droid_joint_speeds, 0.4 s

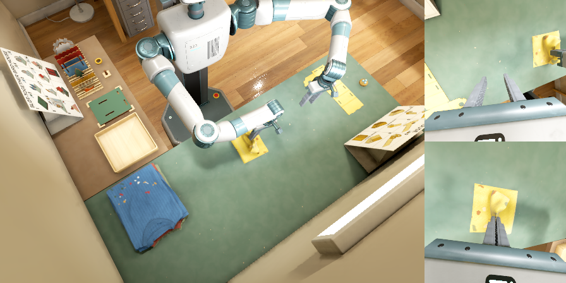R joints 82 -2 -97 89 82 -100 93, 519 67 66, 0 -29 -96, -3 -96 29, 2. L joints 94 69 -95 113 -81 83 -142, 519 376 173, -2 -17 -98, -10 -98 17, 50. Torso joints 711. Base. Camera 897 -388 1452, -31 18 -94, 48 88 1

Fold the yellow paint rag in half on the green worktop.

[-0.05, -0.11, -0.05, -0.17, -0.03, 0.00, -0.05, 1.00, 0.00, 0.00, 0.00, 0.00, 0.00, 0.00, 0.00, 0.61, 0.000, 0.000, 0.000, 0.000]
